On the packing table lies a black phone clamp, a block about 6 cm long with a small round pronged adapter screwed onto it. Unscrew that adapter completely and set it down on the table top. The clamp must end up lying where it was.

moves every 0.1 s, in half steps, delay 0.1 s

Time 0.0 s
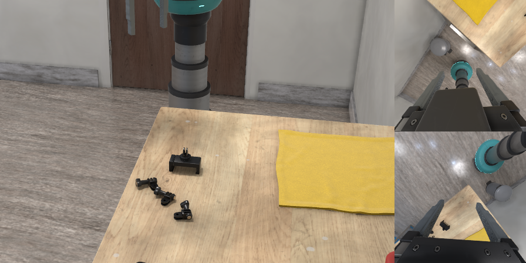C529 R473644624500600500581500559080e415588658 L555628651500600500420500441080e585597704

hold
R500500497
R498500490498504499500
R492502475495510493500
R487504459493516489500
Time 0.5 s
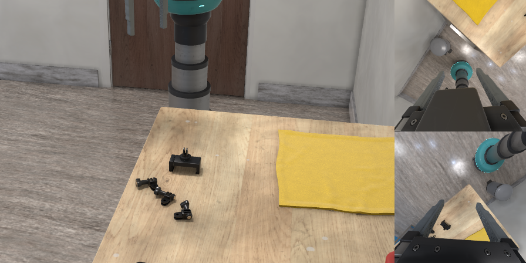C529 R472644622502600498583499556080e414590658 L555628651500600500420500441080e585597704

R483506442490522487500
R477512430489528486500e484556495
R472520420488532483500
R468530412490536481500e492578488
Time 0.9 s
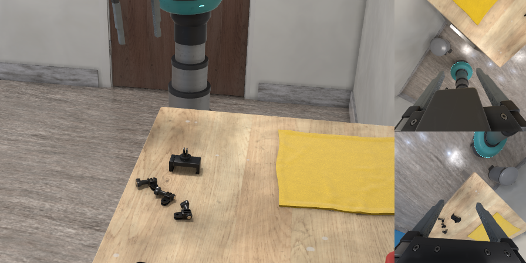C529 R468647607513599490592492539080e410601657 L555628651500600500420500441080e585597704

R470542411491538482500e500582482
R477556411494538485500e513586477
R487568412496536489500e527586470
R499576416499534492500
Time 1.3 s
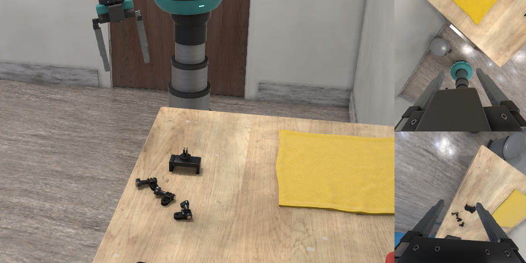C529 R463658588520596482597482513080e413619652 L555628651500600500420500441080e585597704

R516580423499532494500
R533580431500528500500
R551574438501522506500
R564562447499516507500
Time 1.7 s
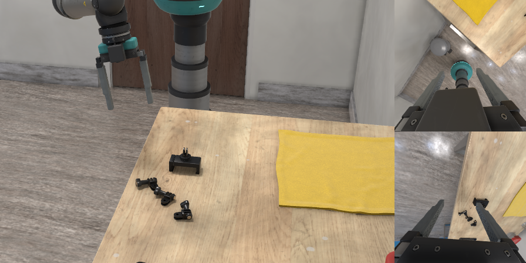C529 R468673575518596479598480495080e424632646 L555628651500600500420500441080e585597704

R572550453497512510500
R573534458496510515500e589510467
R573518464495506516500
R569506469492504516500
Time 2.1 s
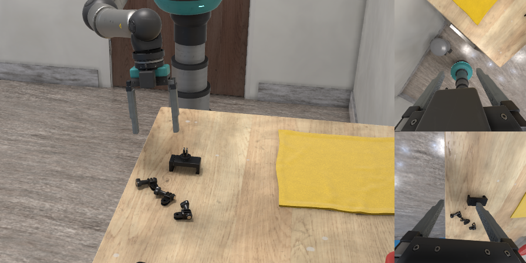C529 R485683565507597477599490487080e448638636 L555628651500600500420500441080e585597704

R559498476490502515500
R548490479490502512500
R535488485492500509500
R526490490495500506500
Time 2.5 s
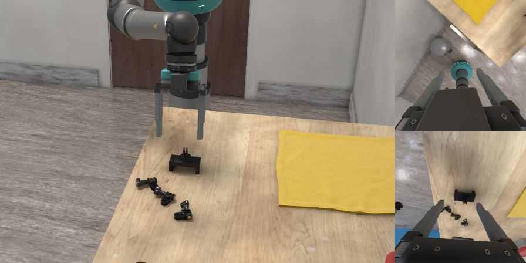C529 R495682561498596471599498486080e459637634 L555628651500600500420500441080e585597704

R512494494
R504498498499500502500
hold
hold
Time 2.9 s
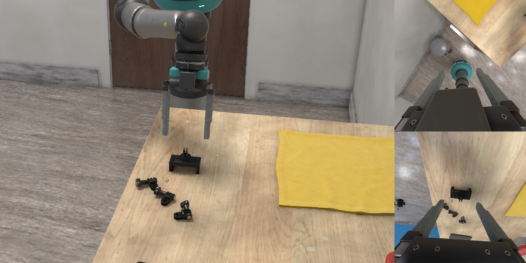C529 R497681560496595470599500486080e463635633 L555628651500600500420500441080e585597704

hold
R499514494500500500460
R500530490500500500460
R502536488500500500460
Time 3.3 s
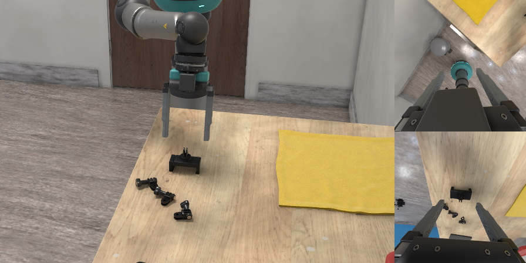C529 R497684559496595470599500486070e464636633 L555628651500600500420500441080e585597704

R502534488500500500460
R501526493500500500467
R501518496
hold
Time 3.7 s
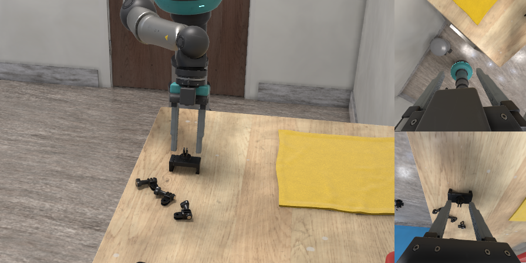C529 R498690557496595470599500486034e467637633 L555628651500600500420500441080e585597704

hold
hold
R499502502500500500472
hold
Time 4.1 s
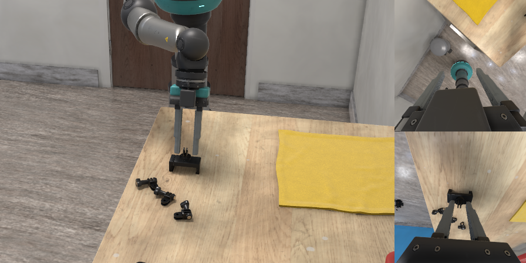C529 R498690557496595470599500486019e467637634 L555628651500600500420500441080e585597704

R500500500
hold
hold
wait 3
R499492502
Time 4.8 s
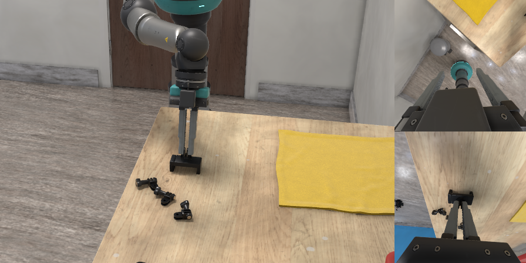C529 R498690557496595470599500486008e467637634 L555628651500600500420500441080e585597704

R501486506
R502486517
R505490532
R508492548
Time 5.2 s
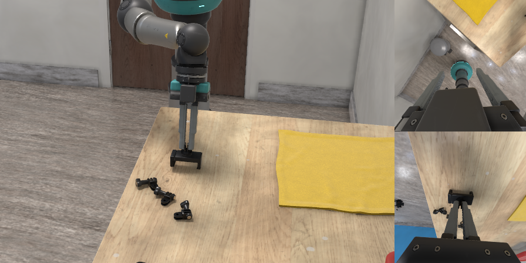C529 R498687561496595469599500486008e463639634 L555628651500600500420500441080e585597704

R510496557
R510502557e460518511
R507508552
R504512537
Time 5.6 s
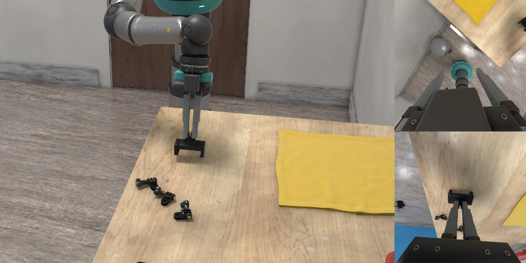C529 R500687571496595469599500486008e456642636 L555628651500600500420500441080e585597704

R501512521
R501510508
R500506503
hold
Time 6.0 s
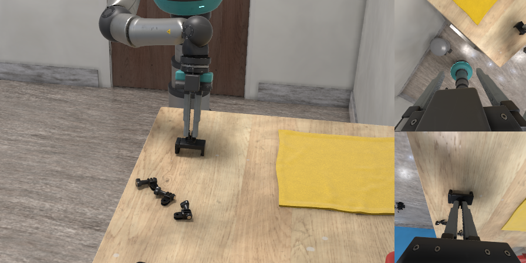C529 R500690575496595470599500486008e453645637 L555628651500600500420500441080e585597704

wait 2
R500502500
R500504500498500499515
R500502500500500500511
hold
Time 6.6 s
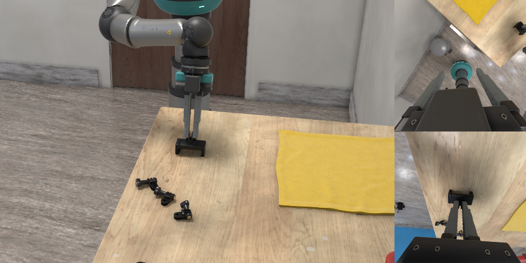C529 R500690576496595469599500486015e453645637 L555628651500600500420500441080e585597704

R501500498500500500500
hold
R500502500510500498500
R499500502521500496500
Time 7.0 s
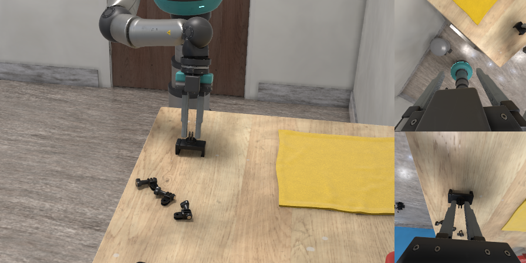C529 R500690575496595470599500486019e454645637 L555628651500600500420500441080e585597704

R500498500529500496500
R503500500532500495500
R503500503529500496500
R500498503523500498500
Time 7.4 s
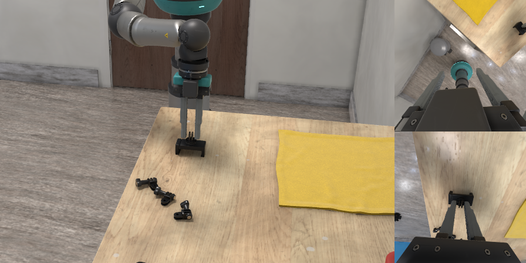C529 R500690575499600492599500486019e463639634 L555628651500600500420500441080e585597704

R499498502513500497500
hold
hold
R500500500499500502480
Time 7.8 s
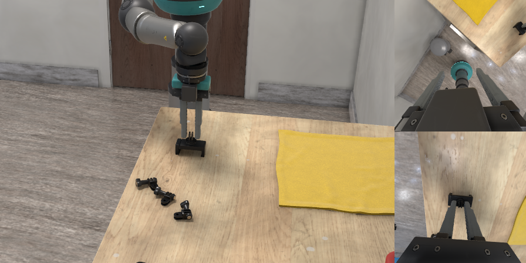C529 R500690576501600500599499486019e466637633 L555628651500600500420500441080e585597704

hold
hold
hold
R500502500
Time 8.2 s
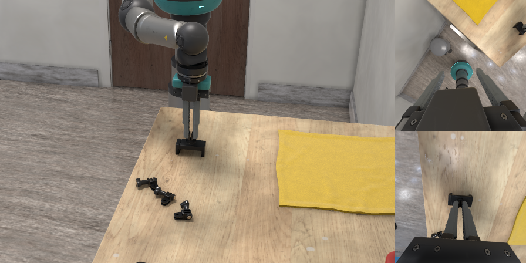C529 R500690576500600500599500486009e466637633 L555628651500600500420500441080e585597704

R500510500
R500518500
R500520500
hold
hold
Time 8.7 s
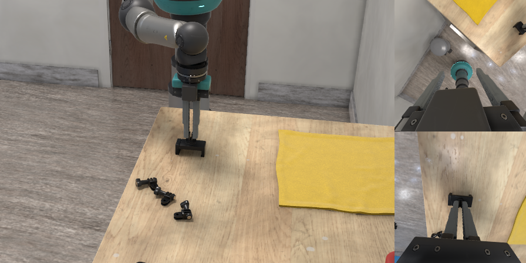C529 R500690576500600499599499486008e466637633 L555628651500600500420500441080e585597704

R502520501502484501500
R502520501502466501500
R502520501502448501500
R502520501502430501500
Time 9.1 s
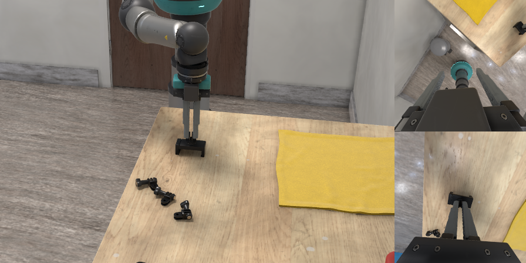C529 R500690576500600499600500507008e466637633 L555628651500600500420500441080e585597704

R502520501502414501500
R502520501503404500500
R500518503503400500500
R500518503500398500500
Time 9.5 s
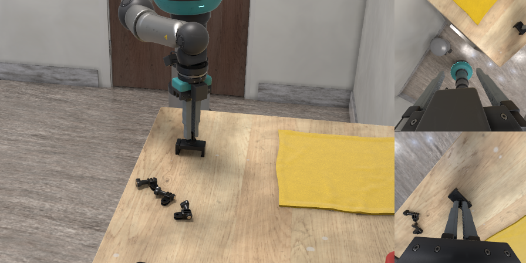C529 R500690576500600500579500561008e466636633 L555628651500600500420500441080e585597704

R500518503500398500500
R500516503502396501500
R502516501502398501500e498492499
R502514501502398501500
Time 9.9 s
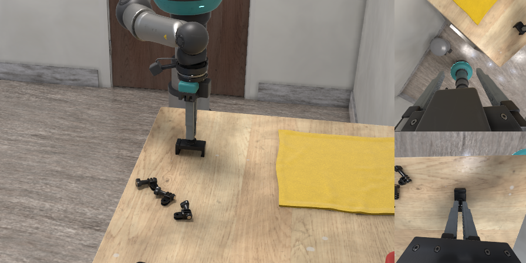C529 R500690575500600499507501600008e464634633 L555628651500600500420500441080e585597704

R502514501502398501500
R500512503502398501500
R500512503500398500500
R500512503500398500500
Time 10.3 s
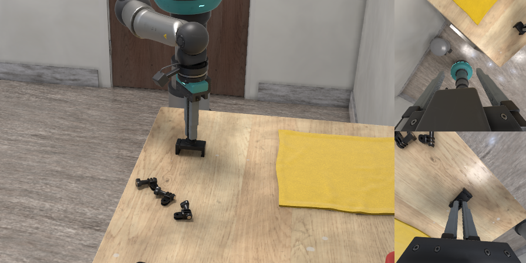C529 R500690575500600500437501578008e463633632 L555628651500600500420500441080e585597704

R500512503502398501500
R499512502502400501500
R499512502502406501500
R499510502500414500500
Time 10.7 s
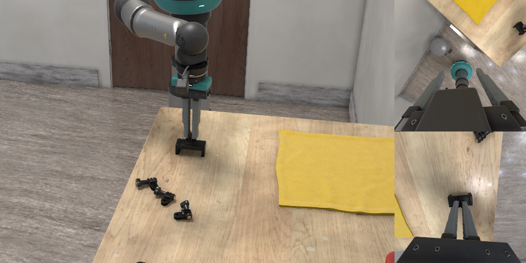C529 R500690575500600500403500525008e463633632 L555628651500600500420500441080e585597704

R500510503500436500500
R500510503502460501500
R499506502502480501500
R499502502500494500518
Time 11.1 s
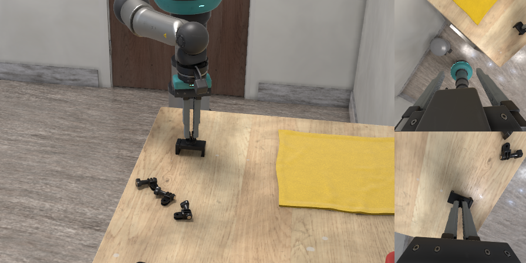C529 R500690575500600500401500484008e463632632 L555628651500600500420500441080e585597704

R499500502
hold
hold
hold
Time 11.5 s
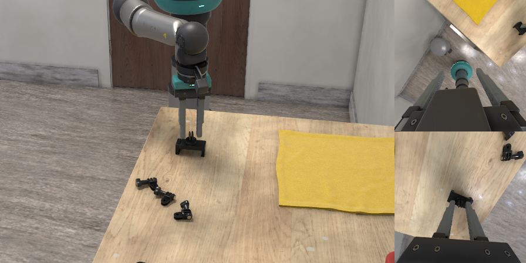C529 R500690576500600500401500483026e463632632 L555628651500600500420500441080e585597704

hold
R500500500500532500500
R500500500500568500500
R500500500500592500500
R500500500500604500500e501498498
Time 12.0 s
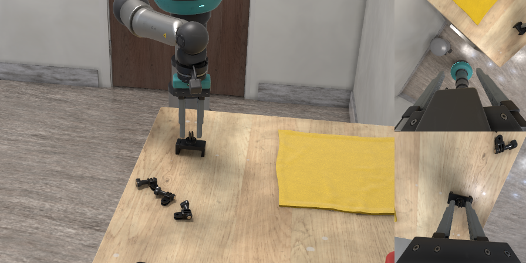C529 R500690576500600500400500508026e463633632 L555628651500600500420500441080e585597704

R502500501500610500500
R500498500500612500500
R500500500500612500500
R501500498500612500500
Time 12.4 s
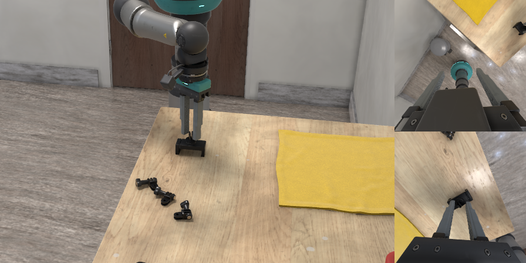C529 R500689576500600500436500577026e463633632 L555628651500600500420500441080e585597704

R502502501500610500500
R502502501500610500500
R500502500500610500500
R500500500500612500500
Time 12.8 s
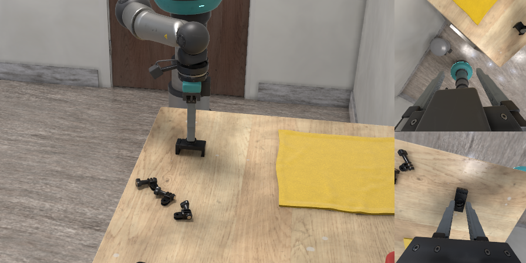C529 R500690576500600500513500599026e464635633 L555628651500600500420500441080e585597704

R500500500500612500500
R500500500500610500500
R500500500500610500500e502502501
R500500500500612500500
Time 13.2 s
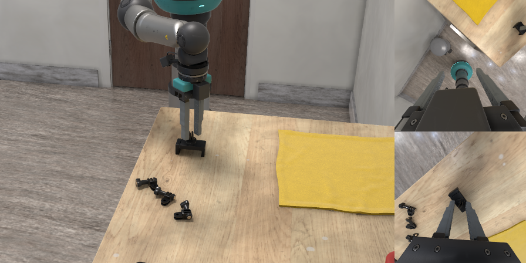C529 R500690576500600500587500549026e465636633 L555628651500600500420500441080e585597704

R498500499500612500500
R500502500500612500500
R502500501500610500500
R502500501500610500500
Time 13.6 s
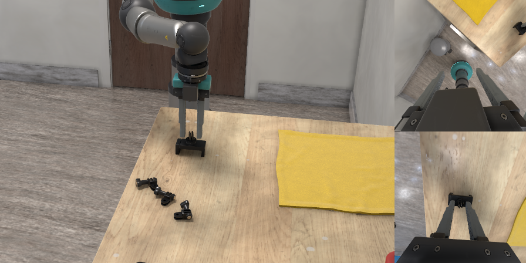C529 R500690576500600500595500468026e467638634 L555628651500600500420500441080e585597704

R500500500500612500500
R500500500500608500500
R500500500500596500500
R498500499500576500500e499502502
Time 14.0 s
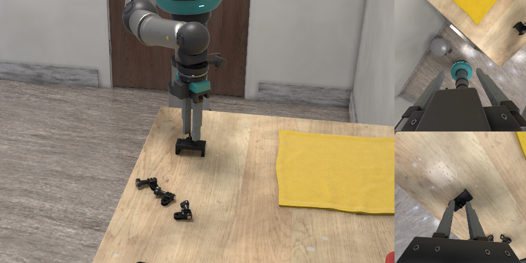C529 R501690576500600500550500414026e468639634 L555628651500600500420500441080e585597704

R498502499500544500500
R498500499
hold
R500500500500500500473
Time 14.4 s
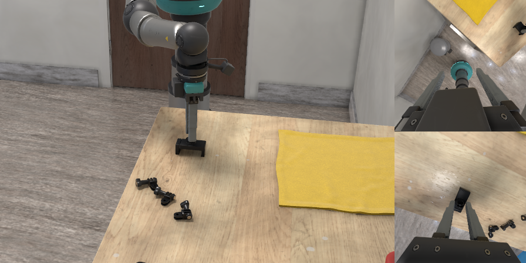C529 R500690576500600500517500401026e468639634 L555628651500600500420500441080e585597704

R500500500
hold
hold
hold
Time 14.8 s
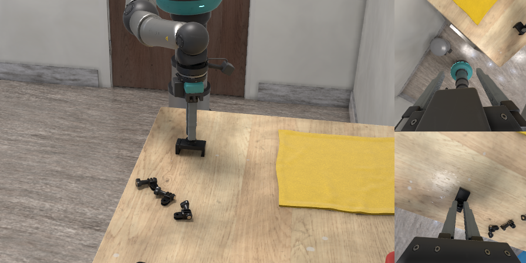C529 R500690576500600500517500401014e468639634 L555628651500600500420500441080e585597704

R500504500
R500508500500494500500
R498510499500464500500
R498508499500432500500
R498510499500410500500
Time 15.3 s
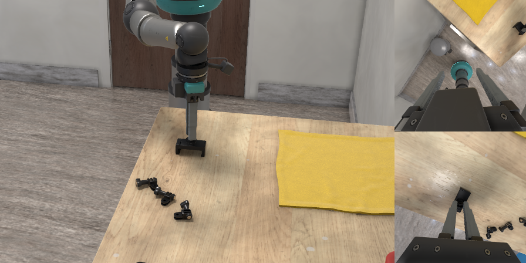C529 R500690576500600500527500404014e468639634 L555628651500600500420500441080e585597704

R498510499500398500500
R499510502500394500500
R499510502500392500500
R499510502500392500500
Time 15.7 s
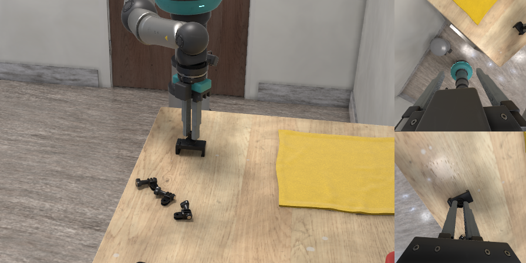C529 R500690576500600500584500445014e467638634 L555628651500600500420500441080e585597704

R499510502500392500500
R499510502502392501500
R499510502500392503500
R497510500500392500500e491492498
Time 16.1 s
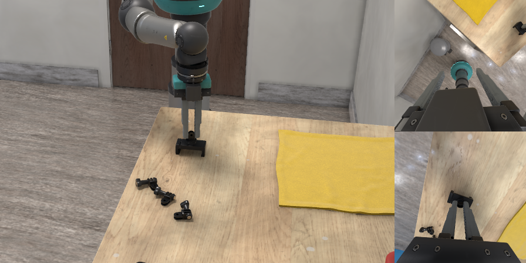C529 R500690576501600500598499521014e466637633 L555628651500600500420500441080e585597704

R497510500500392500500
R497510500500392503500
R497510500500390503500
R497510500502392501500
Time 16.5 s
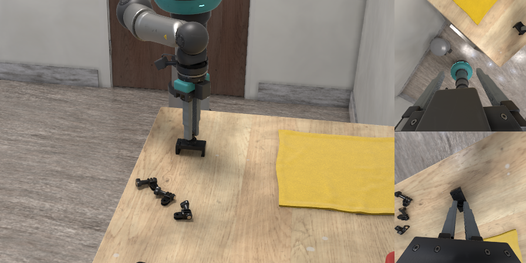C529 R500690576500600500544500590014e465635633 L555628651500600500420500441080e585597704

R497510500500394500500
R497510500500392500500
R497510500499390502500
R497510500499392502500
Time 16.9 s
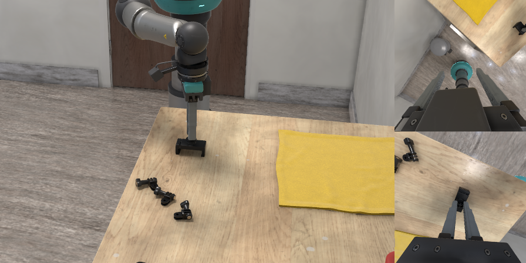C529 R500690576501600500467500594014e464634633 L555628651500600500420500441080e585597704

R497512500502392501500
R497510500502392501500
R497510500499394502500
R497510500500402500500
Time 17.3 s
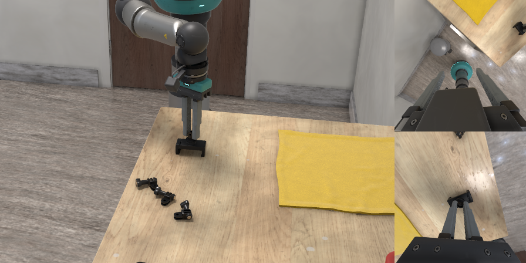C529 R500690576500600500414500552014e464633632 L555628651500600500420500441080e585597704

R497510500502412501500
R497510500502436501500e496494499
R497508500500460500500
R497504500500480500500
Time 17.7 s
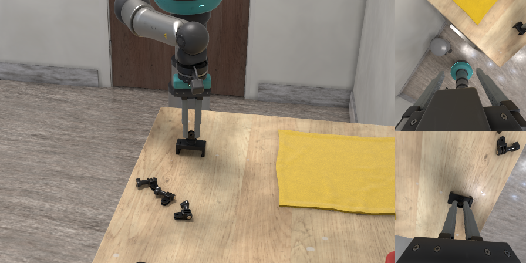C529 R500690576500600500400500492014e463632632 L555628651500600500420500441080e585597704

R499500502502494501515
R499500502502500501512
R500500500500500500500
hold
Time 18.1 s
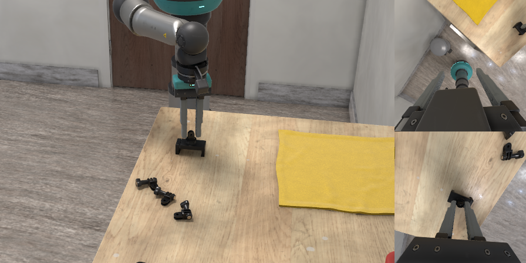C529 R500690576500600501401500484025e463631632 L555628651500600500420500441080e585597704

hold
hold
R500500500500532500500
R500500500500568500500
R500500500500592500500
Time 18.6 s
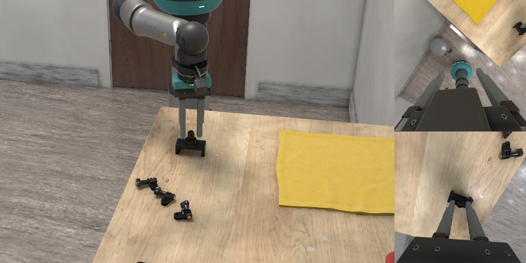C529 R500689576500600500400500500026e463632632 L555628651500600500420500441080e585597704

R500500500500604500500
R500500500500610500500
R500500500500612500500
R500500500502612501500
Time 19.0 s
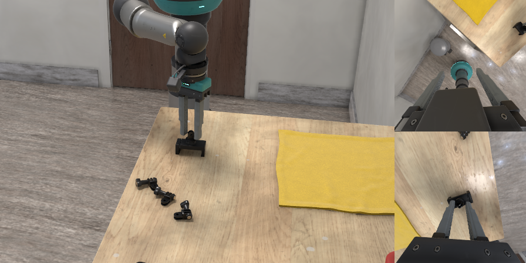C529 R500689576501600500422500562026e463633632 L555628651500600500420500441080e585597704

R500500500502612501500
R500500500500612500500
R500500500500610500500
R497500500500612500500e502500501
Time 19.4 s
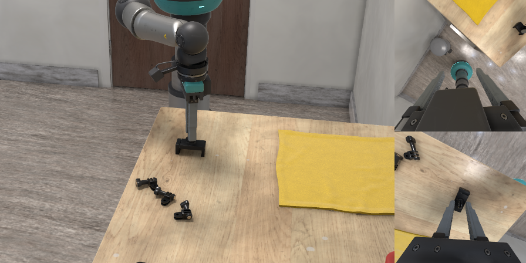C529 R500689576500600500504500600026e464635633 L555628651500600500420500441080e585597704

R498500499500612500500
R498500499500610500500
R502504501502610501500
R503500500502612501500
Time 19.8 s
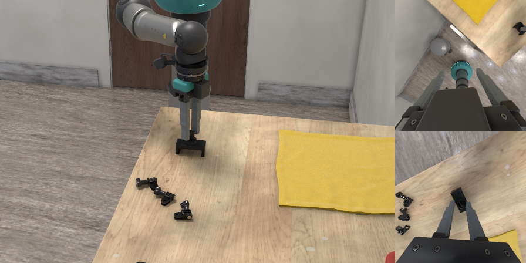C529 R500689576501600500569500573026e464635633 L555628651500600500420500441080e585597704

R500500500500612500500
R500500500500610500500
R500500500500610500500
R500500500500610500500e500504500
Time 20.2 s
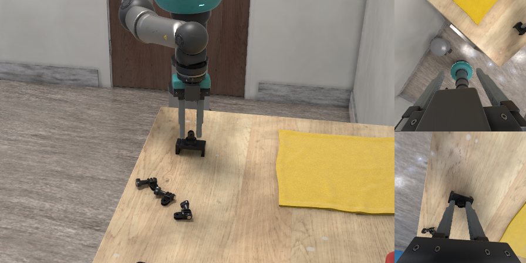C529 R500690576500600500600500498026e466637634 L555628651500600500420500441080e585597704

R500500500500612500500
R500500500500612500500
R502500501500610500500
R500500500500594500500
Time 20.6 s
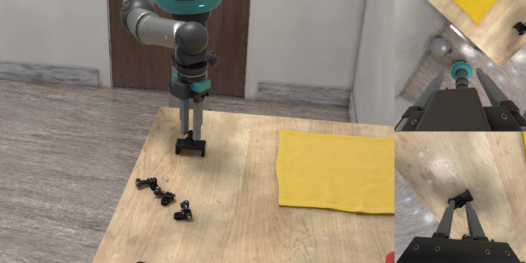C529 R500690576500600500558500418026e468639634 L555628651500600500420500441080e585597704

R500500500500574500500
R500500500500542500500
R500500500500516500500
R500500500
